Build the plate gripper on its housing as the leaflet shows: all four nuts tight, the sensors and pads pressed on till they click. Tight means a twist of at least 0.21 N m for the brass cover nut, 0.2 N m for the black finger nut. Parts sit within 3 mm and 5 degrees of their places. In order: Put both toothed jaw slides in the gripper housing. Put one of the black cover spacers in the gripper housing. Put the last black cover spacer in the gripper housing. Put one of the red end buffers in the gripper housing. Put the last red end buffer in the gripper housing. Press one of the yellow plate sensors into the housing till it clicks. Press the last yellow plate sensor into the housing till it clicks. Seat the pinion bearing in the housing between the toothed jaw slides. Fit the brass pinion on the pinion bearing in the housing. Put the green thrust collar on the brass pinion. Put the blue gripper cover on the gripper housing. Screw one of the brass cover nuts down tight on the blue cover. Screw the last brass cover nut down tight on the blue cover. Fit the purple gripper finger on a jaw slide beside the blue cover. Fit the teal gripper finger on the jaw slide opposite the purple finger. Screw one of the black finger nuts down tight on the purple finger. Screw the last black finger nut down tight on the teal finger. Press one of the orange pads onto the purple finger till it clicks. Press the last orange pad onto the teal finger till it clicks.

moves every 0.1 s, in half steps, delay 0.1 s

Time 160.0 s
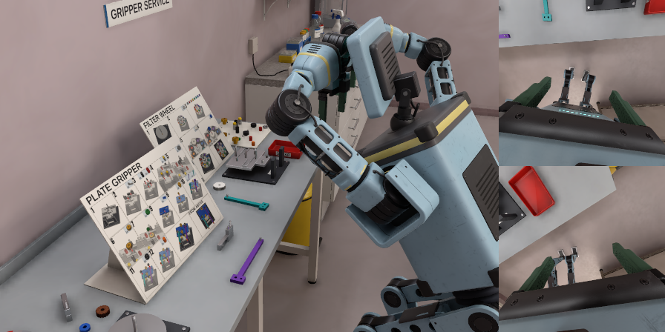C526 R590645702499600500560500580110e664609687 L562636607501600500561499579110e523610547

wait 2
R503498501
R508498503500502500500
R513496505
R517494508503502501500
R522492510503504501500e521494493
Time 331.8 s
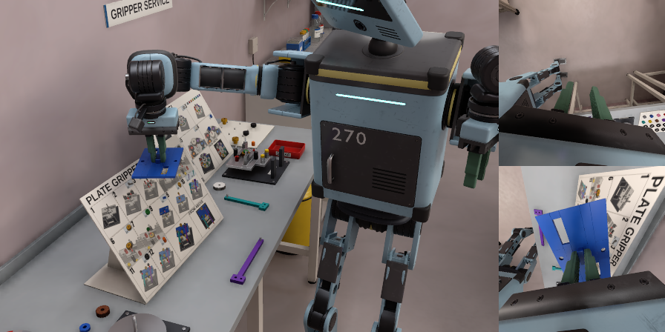C526 R443629519500599512400500500012e446595587 L604614456500600500432501427032e673593455

hold
hold
hold
R500500500
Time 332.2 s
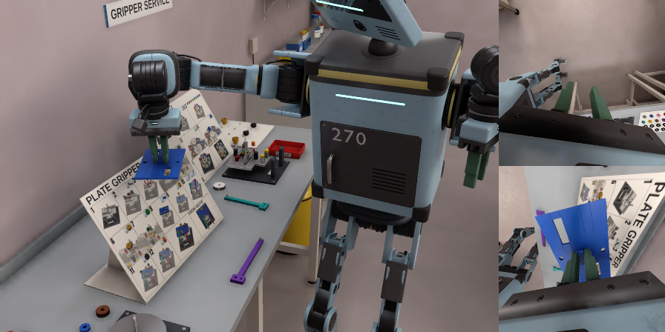C526 R444629518500599512400500499012e446594586 L604613456500600500432500427032e673593454

hold
B498499497
B494498491
B488496481
B482493471
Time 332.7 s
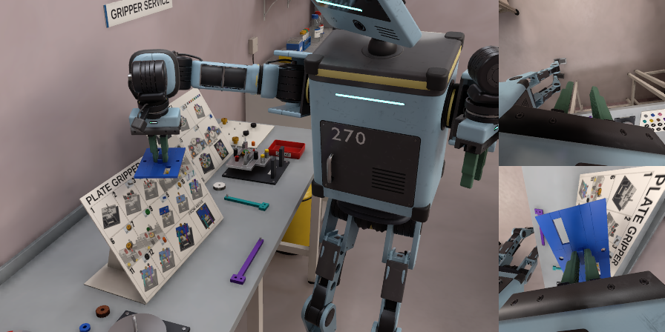C526 R443629522500599512400500501012e446594588 L602614457500600501431501428032e672593455

B476491462
B470489454
B465488446
B461487438
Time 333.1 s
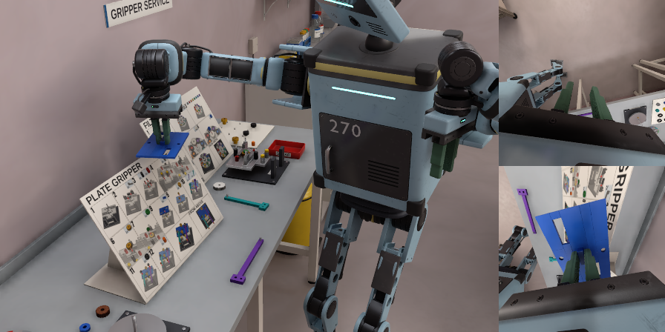C526 R441629552502599512401500514012e451594615 L590614468500600501422501437032e660593456

B458486432
B455485428
B452485425
B450485423
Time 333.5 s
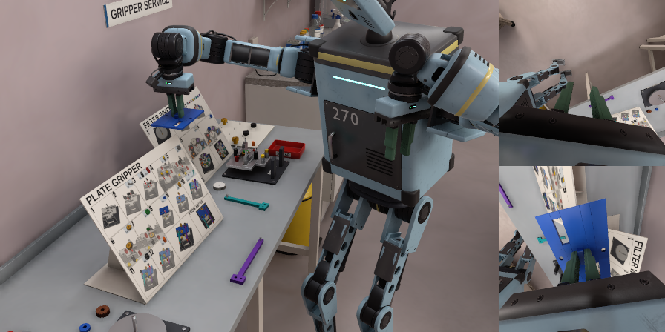C526 R446629603504599511406500535012e468594660 L574614490501600500411501455032e641593463

B450484421
B450484421
B451485423
B453485426
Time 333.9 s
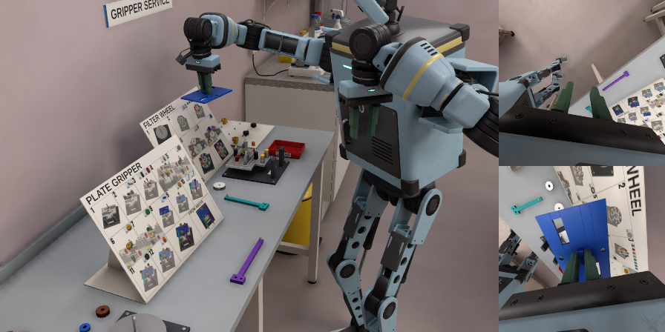C526 R465629659507599510417500556012e500594708 L562613518501600500403501478032e620593475

B456485430
B459486435
B463488441
B467489448
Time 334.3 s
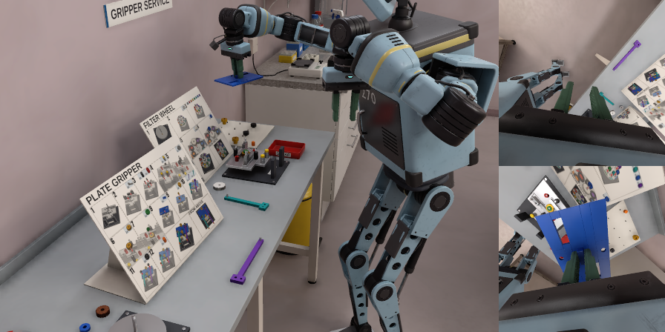C526 R492629702509599508431500572012e538594744 L557613544501600500400501499032e604593491

B472490456
B478492465
B485494475
B491497484
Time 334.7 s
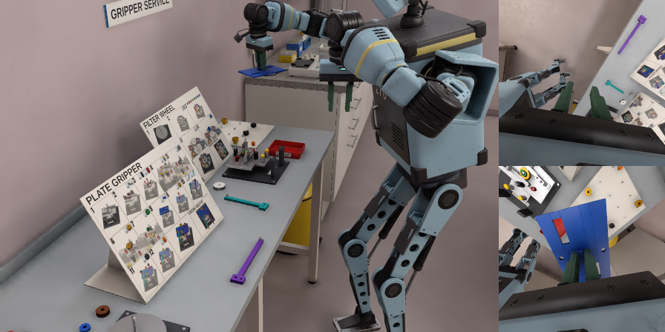C526 R512629725509599507440500580012e566594762 L557613560500600500401500511032e596593502

B497498494
B507495499
B521489501
B534482500
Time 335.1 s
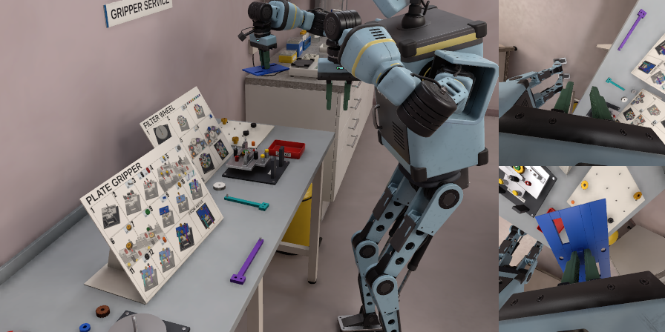C526 R514628728509599507442499581012e570594766 L556613562500600500401500513032e594593505

B543476500
B546474500
B542477500
B533482500
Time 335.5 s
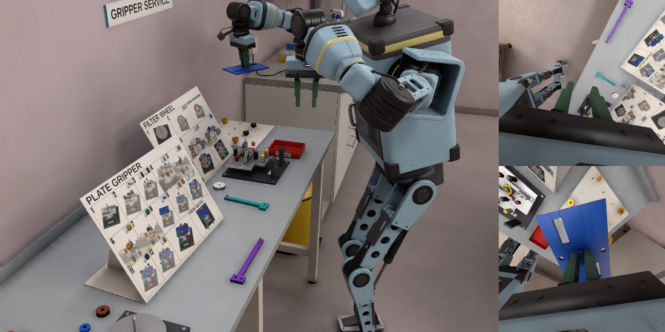C526 R492630737510599507442500581012e552594773 L534614571501600500401501513032e575593512

B520489500
hold
hold
R510502481501498502500 B500500500
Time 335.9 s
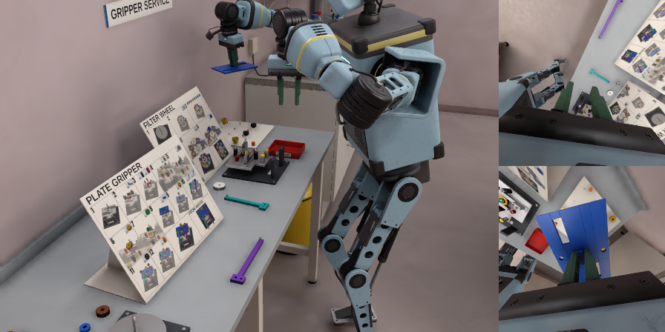C526 R484630740510599507442500581012e541594777 L526614574501600500401501513032e565593516

R507516465500494500500
R501532450499490498500
R505538436499486498500
R513538421501480502500
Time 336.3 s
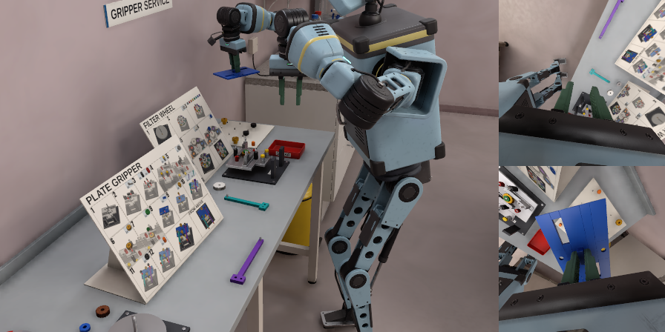C526 R485635731510599507437500578012e539595776 L526614574501600500401501513032e565593516

R516542413501476502500
R515546411500476500500e463508463
R511548413499474498500e461508460
R511546413500474500500e460512453
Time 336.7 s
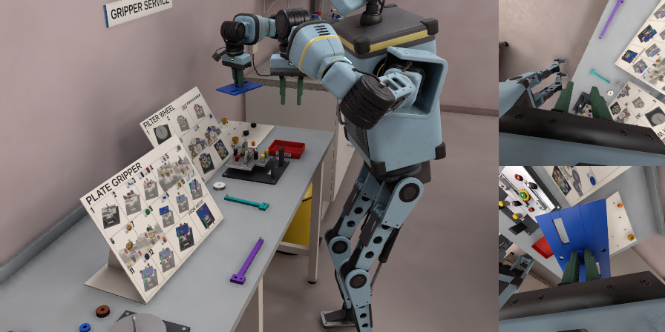C526 R489644712508599510425499566012e531597769 L527614573501600500401501513032e565593516

R513546412500474500500e460516449
R512544410498474501500e460516444
R513548412500476500500e460520440
R513548412500478500500e464522435
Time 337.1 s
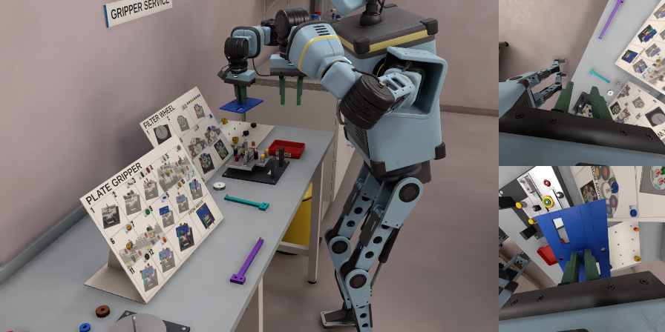C526 R491655693506599511413499549012e522601757 L527614574501600500401501513032e565593516

R511544413498480501500e467522432
R514546414498484501500e470524430
R514548418500488500500e473526431
R508542433e481522442
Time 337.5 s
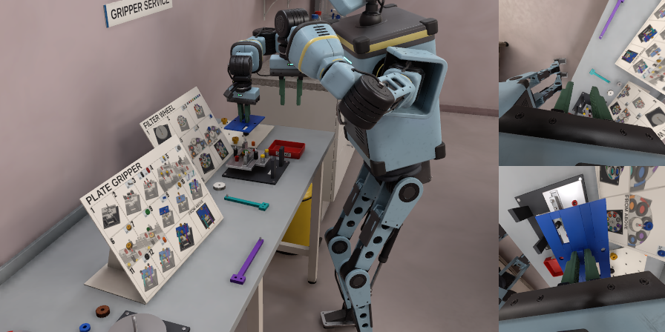C526 R494666674504599512407499537012e514606742 L527614574501600500401501513032e565593516

R507544453e489524458
R503532476e495518478
R503522492e501512493
R500512500e500506500
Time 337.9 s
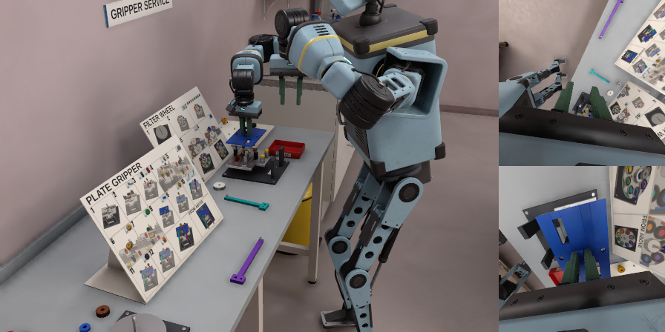C526 R495674665503599512406499535012e512611732 L526614573501600500401501513032e565593516

hold
hold
hold
hold
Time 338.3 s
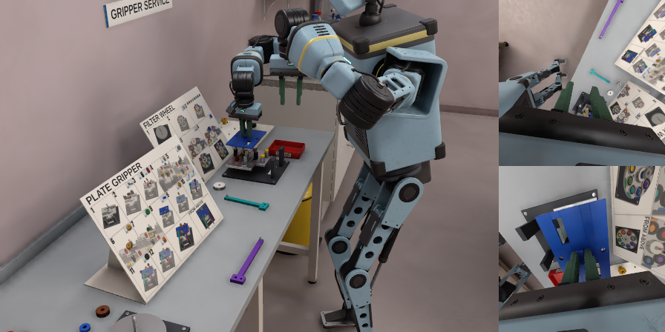C526 R495675665503599512406499535012e512612732 L526614573500600500401500513032e565593516

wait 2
R498500501
R495502503
R495504503
R496506502499498498500
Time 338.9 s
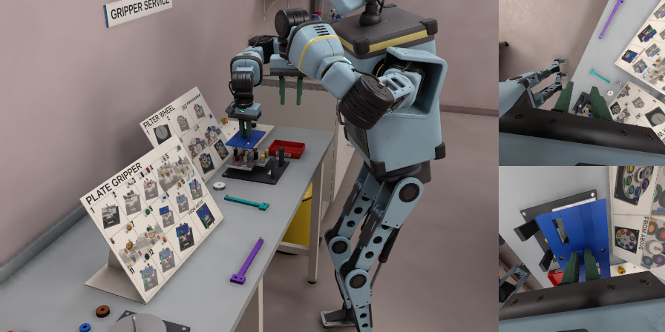C526 R494676665503599512406499535012e512612732 L527614574501600500401501513032e565593516

R498510501
R501510502
R501510502
R500508500
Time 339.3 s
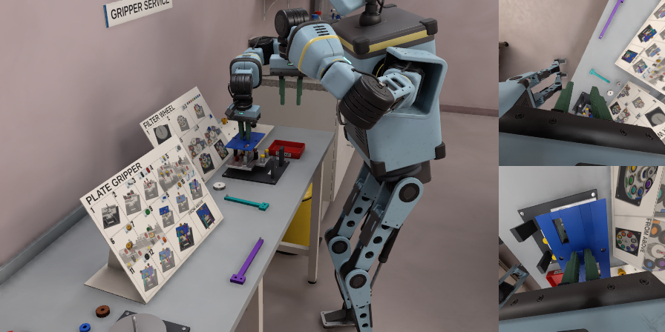C526 R494678666504599512406500534012e512613732 L526614574501600500401501513032e565593516

R500508500
R500508500
R500510500
R500510500
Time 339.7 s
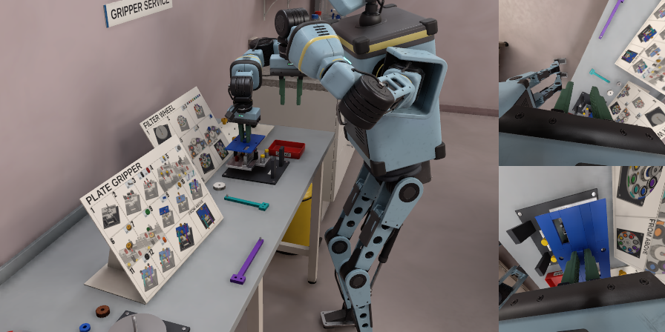C526 R494681666504599512406500535012e512614732 L527614574501600500401501513032e565593516

R500510500
R499508498
R501508497
R502510499
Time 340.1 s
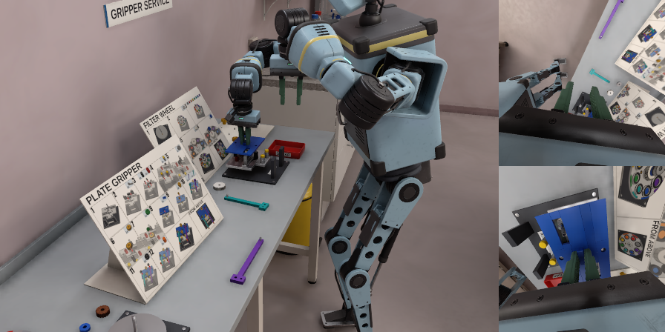C526 R493683666504599512406500535012e512616732 L527614574501600500401501513032e565593516

R500510500
R500508500
R500510500
R500510500
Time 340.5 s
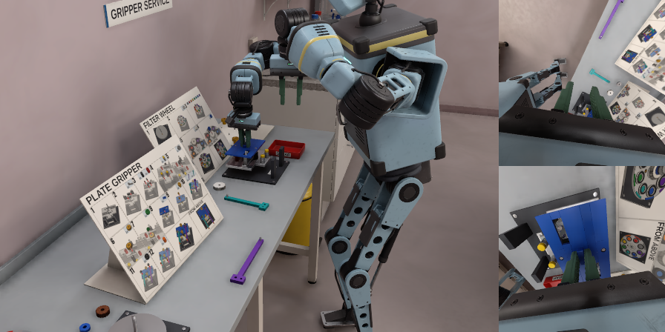C526 R494685666504599512406500535012e512617732 L526614574501600500401501513032e565593516

R500508500
R500508500
R500510500
R500510500
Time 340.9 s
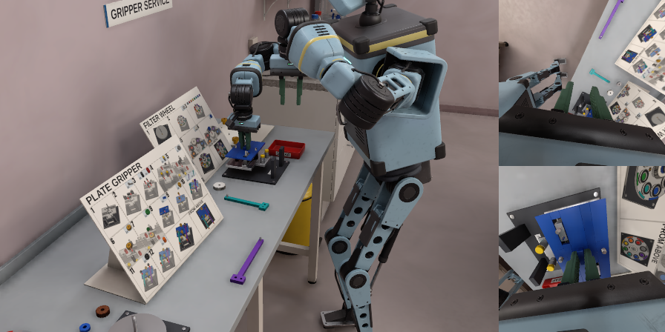C526 R493688666504599512406500535012e512618731 L527614574500600500401500513032e565593516

R500498500
hold
hold
hold
